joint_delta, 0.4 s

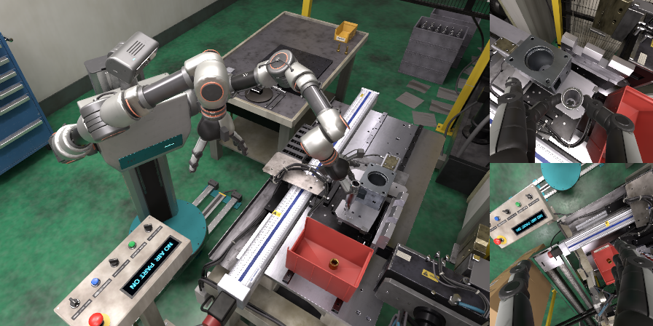R joints 133 -13 -89 40 126 -115 -28, 544 70 466, 0 0 -100, 0 100 0, 126, tips 0 -75 145, 23 74 147, 0 74 147, -23 74 147. L joints -49 142 43 70 -93 72 -15, 717 475 251, 41 50 -76, 77 -64 0, 25, tips 0 23 144, 23 -84 143, 0 -20 147, -23 -77 145. Torso joints 578. Base. Camera 1137 -232 1140, -57 38 -73, 55 84 0

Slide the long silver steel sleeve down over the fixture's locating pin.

R500500500501500500501500 L483492507515481492522486t500485494i500496497m500523491r500500500 B500500500
